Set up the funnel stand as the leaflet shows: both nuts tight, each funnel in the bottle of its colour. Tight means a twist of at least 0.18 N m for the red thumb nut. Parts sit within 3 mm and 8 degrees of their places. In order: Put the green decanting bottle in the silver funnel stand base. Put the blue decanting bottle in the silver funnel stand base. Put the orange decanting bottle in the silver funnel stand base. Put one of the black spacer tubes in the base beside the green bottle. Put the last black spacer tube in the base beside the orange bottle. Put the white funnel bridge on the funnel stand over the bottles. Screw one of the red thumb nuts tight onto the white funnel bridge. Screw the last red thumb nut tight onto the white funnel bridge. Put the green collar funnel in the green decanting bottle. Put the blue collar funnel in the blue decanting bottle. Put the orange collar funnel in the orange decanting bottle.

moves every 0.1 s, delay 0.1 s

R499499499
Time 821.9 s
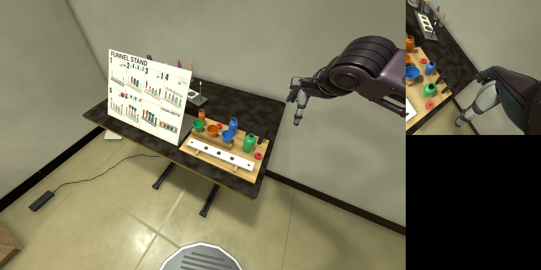C549 R563574341501600499517501599081t513490603i518589604m503590605r489590602l476588586e606542270 E510549

R499498499
R499494500e500495500
R499489500e500489500
R498483500e500483500
R498479499e500480500
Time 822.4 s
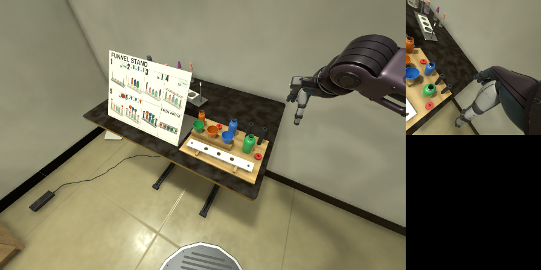C549 R563574341501600499517501599081t513490603i518589604m503590605r489590602l476588586e606542270 E510549

R499474499e500476499
R499474499e500477499
R499477499e500480500
R499478500e500480500
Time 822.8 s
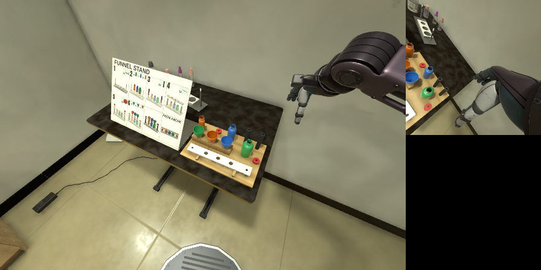C549 R563573341501600499517501599081t513490603i518589604m503590605r489590602l476588586e606540270 E510549

R499479500e500479500
R499478500e500478500
R498477499e501478499
R498476499e501478499
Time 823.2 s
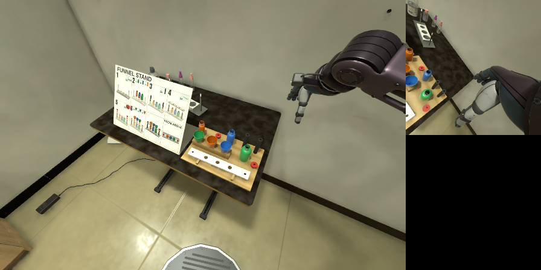C549 R563573341501600499517501599081t513490603i518589604m503590605r489590602l476588586e606541270 E510549

R499475499e501476499
R499476499e500476499
R499479500e500479499
R499482500e500483500
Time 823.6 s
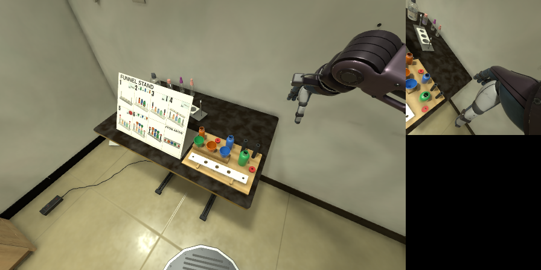C549 R563572341501600499517501599081t513490603i518589604m503590605r489590602l476588586e606540270 E510549

R499482500e501483500
R499478499e501479499
R498477499e501477499
R498475499e500476500
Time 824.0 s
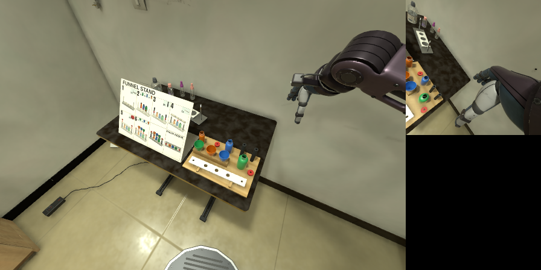C549 R563573341501600499517501599081t513490603i518589604m503590605r489590602l476588586e606540270 E510549

R498475499e500476500
R499475499e500475499
R499477499e501478499
R499480499e501479499
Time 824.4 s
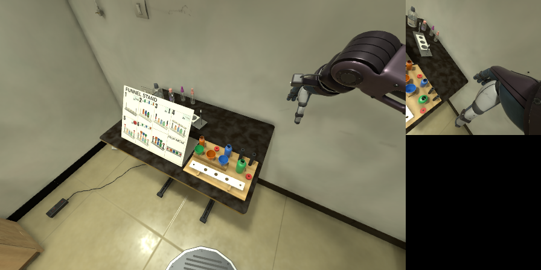C549 R563573341501600499517501599081t513490603i518589604m503590605r489590602l476588586e606540270 E510549

R499484500e501480499
R499488500e501485499
hold
R498497499
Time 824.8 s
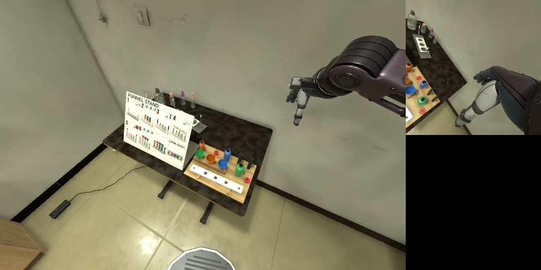C549 R563575341501600499517501599081t513490603i518589604m503590605r489590602l476588586e606542270 E510549

hold
hold
hold
B501501500
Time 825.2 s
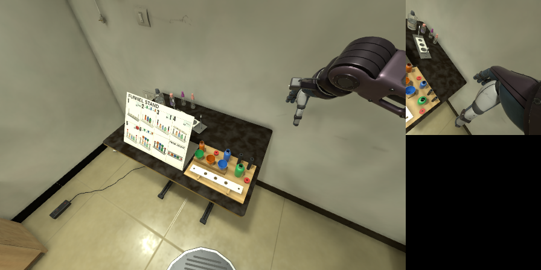C549 R563575341501600499517501599081t513490603i518589604m503590605r489590602l476588586e606542270 E510549

B504505501
B509511502
B514518503
B519525504
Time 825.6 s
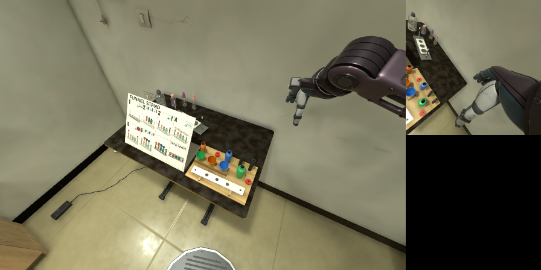C549 R563575341501600499517501599081t513490603i518589604m503590605r489590602l476588586e606542270 E510549

B524531505
B528536506
B533542507
B536546508
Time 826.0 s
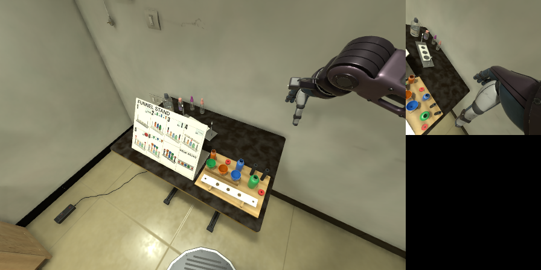C549 R563575341501600499517501599081t513490603i518589604m503590605r489590602l476588586e605542271 E510549

B538550508
B541553509
B542554509
B544557510
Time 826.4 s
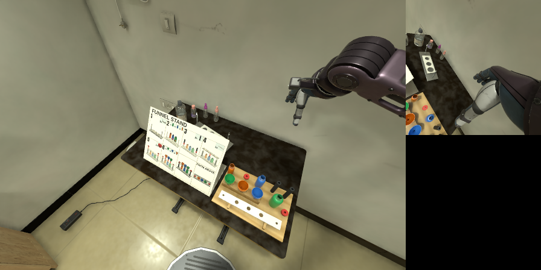C549 R563575341501600499517501599081t513490603i518589604m503590605r489590602l476588586e609542267 E510549

B543557509
B543556509
B542554509
B541553509
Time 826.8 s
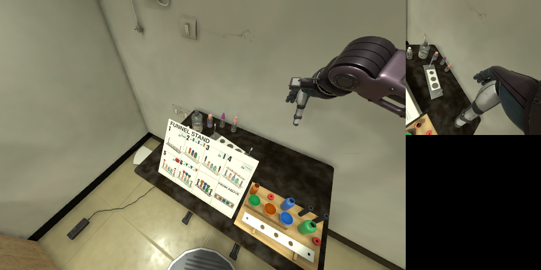C549 R563575341501600499517501599081t513490603i518589604m503590605r489590602l476588586e609542266 E510549

B538549508
B535546508
B532542507
B529537506
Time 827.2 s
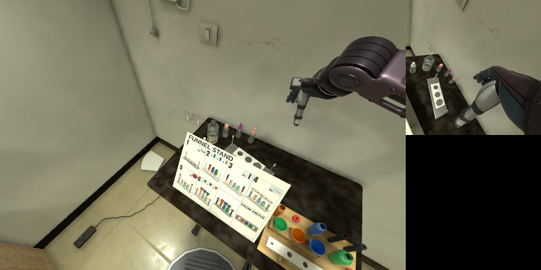C549 R563575341501600499517501599081t513490603i518589604m503590605r489590602l476588586e607542269 E510549

B525531505
B519524504
B514518503
B509512502
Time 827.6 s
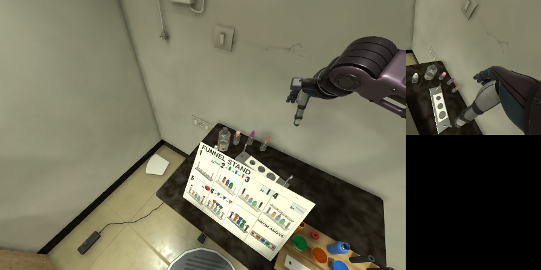C549 R563575340501600499517501599081t513490603i518589604m503590605r489590602l476588586e607542268 E511549

hold
hold
hold
hold
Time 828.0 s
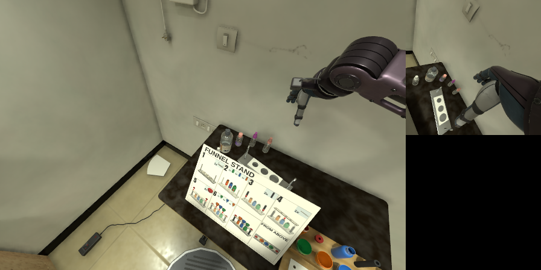C549 R563575341501600499517501599081t513490603i518589604m503590605r489590602l476588586e606542269 E511549

hold
hold
hold
hold
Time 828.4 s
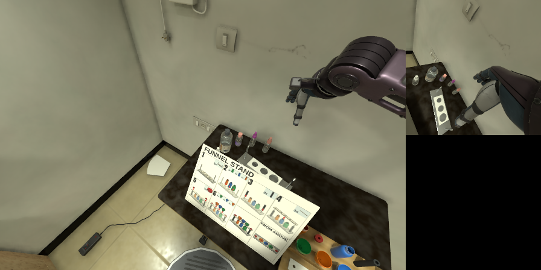C549 R563575341501600499517501599081t513490603i518589604m503590605r489590602l476588586e606542270 E510549

hold
E494500
E473502
E441504
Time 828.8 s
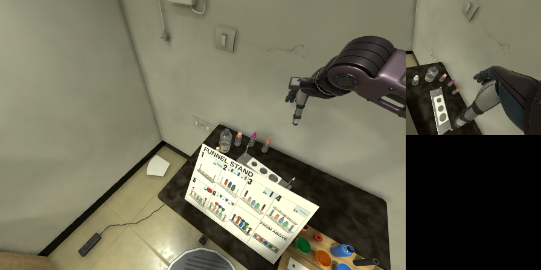C549 R560575343501600499514501599081t513490603i518589604m503590605r489590602l476588586e605542273 E509549

E407506
E381507
E367508
E368508
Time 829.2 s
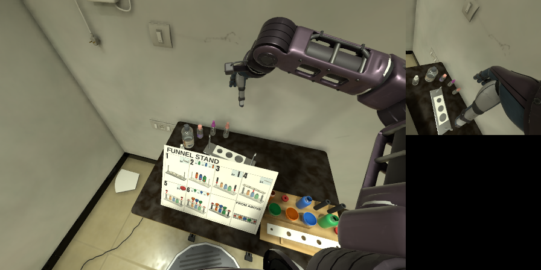C550 R516574358502600499477501597081t513490603i518589604m503590605r489590602l476588586e583542309 E488551

E384507
E414505
E450503
hold
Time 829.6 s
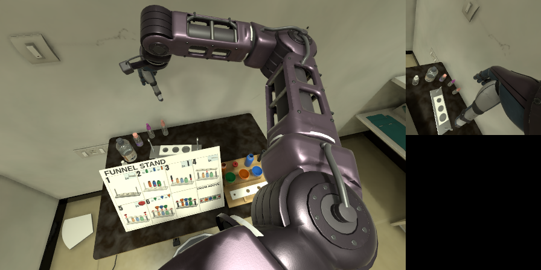C552 R455574351502600500434501575081t513490603i518589604m503590605r489590602l476588586e537541340 E459552

hold
hold
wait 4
Rr500497501
Ri501500500m501500500r500480500l501490505
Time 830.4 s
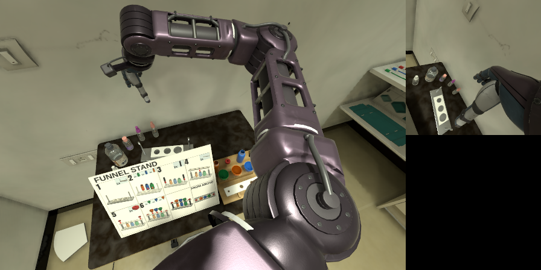C552 R452574350502600500432501573081t513490603i518589604m503590605r489590602l476588586e535541341 E458552

Ri502500500r501451484l504464503
Rm502500500r502450462l506447484
Rr502469458l504459461
Rl502483464
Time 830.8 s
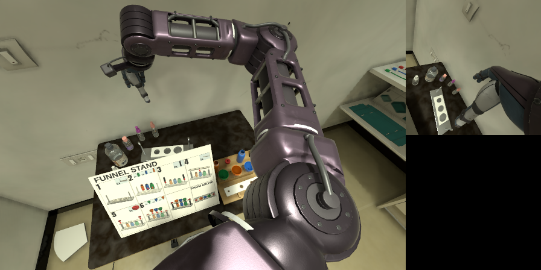C552 R452574350502600500432501573081t513490603i519589604m505590605r490541586l480549588e535541341 E458552

Rl500499480
Rr500500495l501500495
Rr500501496l500501498
R499500498r500500498l500500499
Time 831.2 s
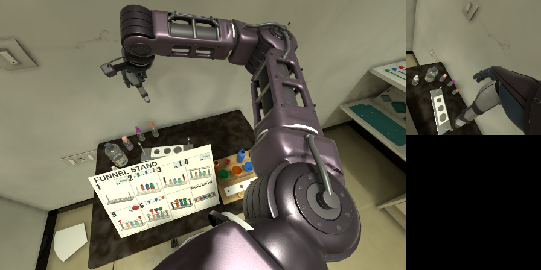C552 R452574350502600500432501573081t513489603i520589604m505590605r492533558l482532551e535541341 E458552

R498502497499498500500r500501499
R497505496498497499500l500500499e499507501
R497507496497495499500e498510501
R496509495497494499500e499516502
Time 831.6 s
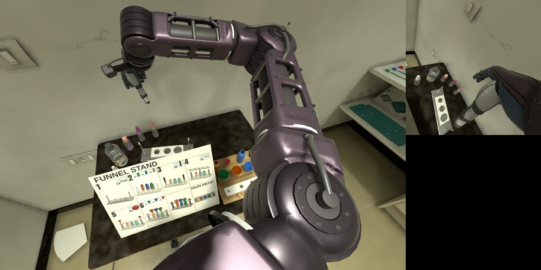C552 R451575349502600499430502571081t513489603i520589604m505590605r492534556l482532550e534542341 E458552

R496511494496492500500e500516501
R496514493495491500500e500519501
R496516493494490500500
R496517492493489501500
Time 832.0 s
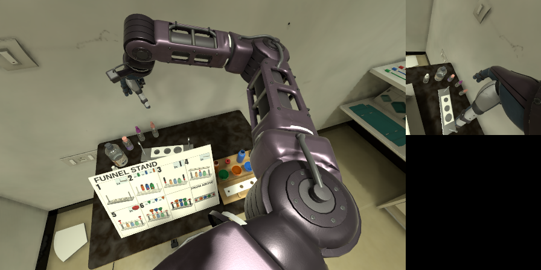C552 R450580347503600493422507562081t513489603i520589604m505590605r492534555l482533550e533550341 E458552

R497519493493489502500e500534498
R498521494493488503500e500541497
R501525495492488503500e503540495
R503526496492488504500e506537493
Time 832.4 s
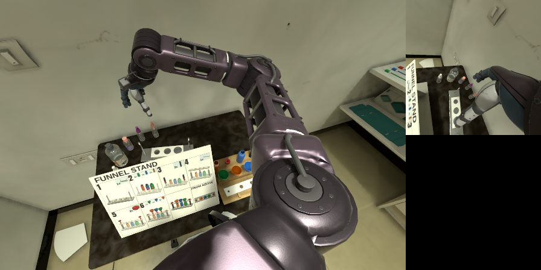C552 R449588344503599483413511548081t513489603i520589604m505590605r492534555l482533550e534563340 E458552

R506527497492489505500e508539490
R509529500492490506500e511539487
R513532502492491507500e514539484
R518533504493493508500e518538481
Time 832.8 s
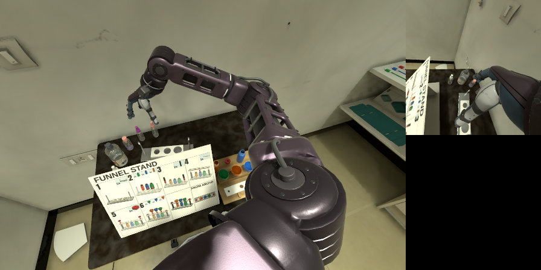C552 R451599343499596472406509533081t513489603i520589604m505590605r492534555l482533550e537579336 E458552

R524536506494495508500e521537478
R529537507495496508500e524534475
R534539508496498508500e526531473
R540540509498500507500e528528470
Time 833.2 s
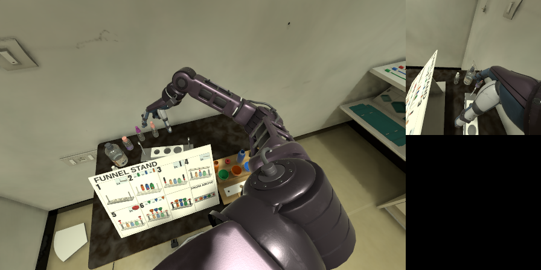C552 R461613346490593464403500526081t513489603i520589604m505590605r492534555l482533550e547593326 E458552

R547541509500502506500e530525468
R553541509501503505500e532520466
R558540507502504503500e533515466
R563538506504505501500e533510465
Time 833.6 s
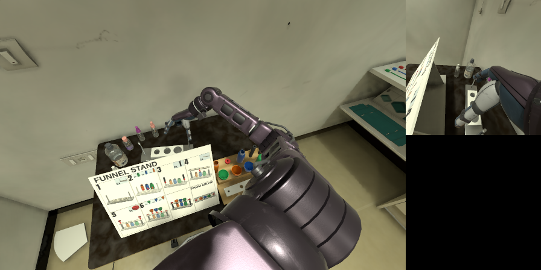C552 R480630350481591464405491529081t513489603i520589604m505590605r492534555l482533550e559601313 E458552

R567535504506506500500e534505465
R570531502507506498500e533500466
R572526501507506496500
R573521499507505495500
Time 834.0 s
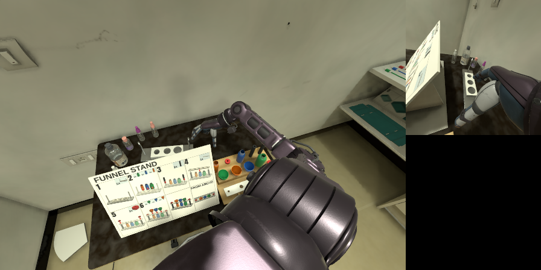C552 R507643353478594473407488536081t513489603i520589604m505590605r492534555l482533550e572602299 E458552

R572516497508505494500
R570512496508504493500
R567507495508504492500e524485477
R561503495508503491500e522482480
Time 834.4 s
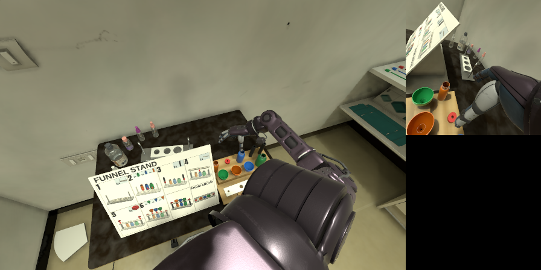C552 R533649353482597484409490541081t513489603i520589604m505590605r492534555l482533550e580599290 E458552

R556499495508502491500e519482483
R550497495506501492500e516484485
R543495495505501493500e513486488
R535495496505501493500e510488490
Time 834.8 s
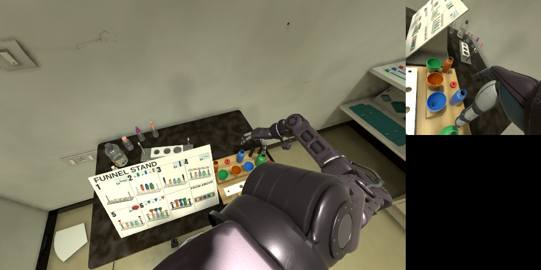C552 R557649351493600495410496543081t513489603i520589604m505590605r492534555l482533550e588593282 E458552

R527494497504501494500e508490492
R520495497503500496500e505493495
R512497498502500497500e503495497
R505499499
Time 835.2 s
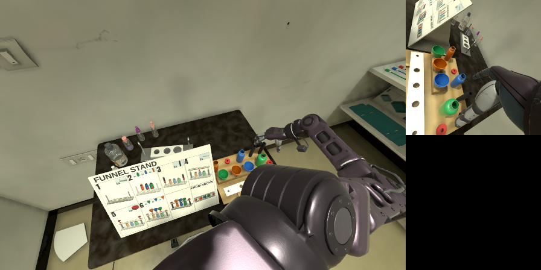C552 R570647350500600501410500544081t513489603i520589604m505590605r492534555l482533550e592588278 E458552

hold
hold
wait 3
R497499500
hold
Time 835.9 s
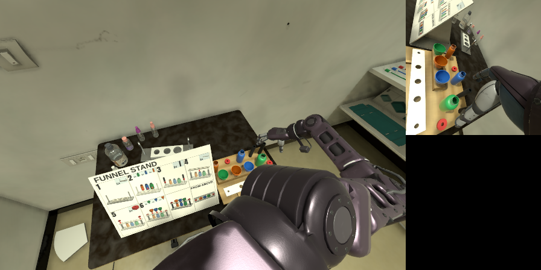C552 R571647350501600501410501544081t513489603i520589604m505590605r492534555l482533550e592588277 E458552

hold
hold
hold
R498504499e500505501
R498510499e500512501
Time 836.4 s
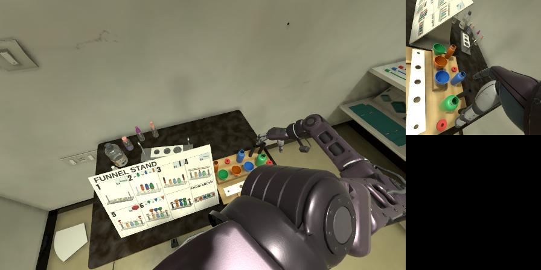C552 R571647350501600501410501544081t513489603i520589604m505590605r492534555l482533550e592588277 E458552

R499514500e500515501
R499509500e500511502
R499503500
hold
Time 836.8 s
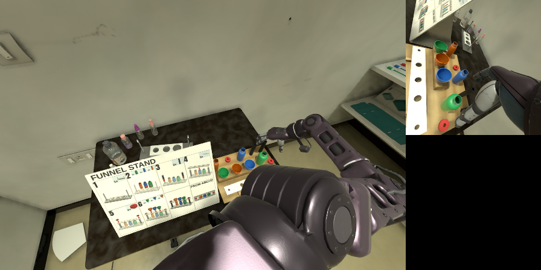C552 R571647350501600501410501544081t513489603i520589604m505590605r492534555l482533550e592588277 E458552

hold
hold
R498508501t500506501i500492501m500493500
R498516502t500512501i500485501m500488500
R498523502t500514501i500487501m500488500
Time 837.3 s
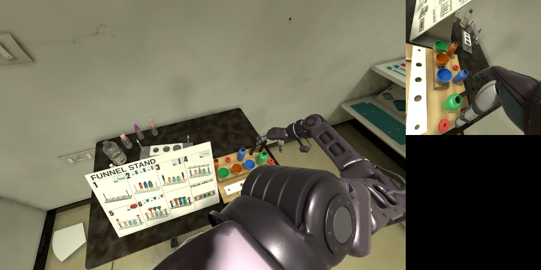C552 R571648350501600501410501544081t513491604i520586605m505588605r492534555l482533550e592588278 E458552

R499524502t500512500i500489500m500488500
R499523501t500512500i500489500m500488500
R499521500t500506500i500497500m500495500
R499517499t500505500i500496500m500495500
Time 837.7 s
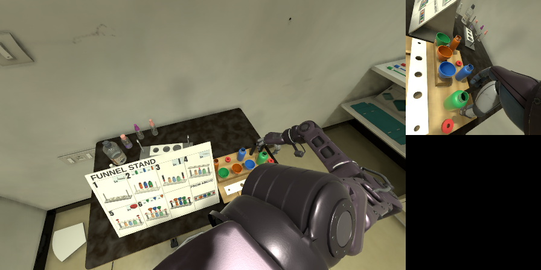C552 R571658351501600501410501544047t513509605i520568606m505570605r492534555l482533550e588594280 E458552

R499512499t500504500i500495500m500495500
Ri500495500m500495500
R499502500t500504500i500494500m500495500
Rt500504500i500494500m500495500
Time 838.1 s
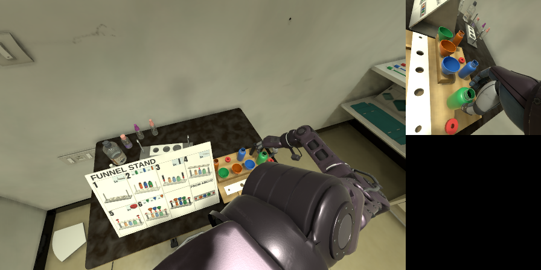C552 R571662351501600501410501544038t513513605i520563606m505565605r492534555l482533550e586595281 E458552

Rt500504500i500494500m500495500
Rt500504500i500494500m500495500
Rt500505500i500493500m500495500
Rt500505500i500493500m500495500
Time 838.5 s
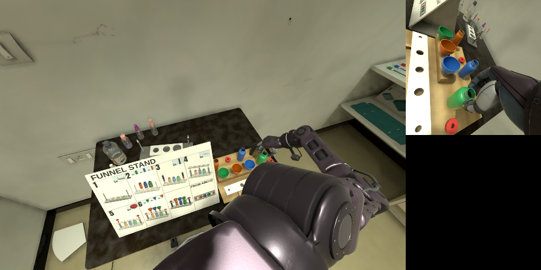C552 R571663351501600501410501544026t513518605i520555606m505558605r492534555l482533550e586595281 E458552

Rt500505500i500493500m500495500
Rt500503500i500498500m500495500
Rt500500499i500499499m500495500
Rm500494500
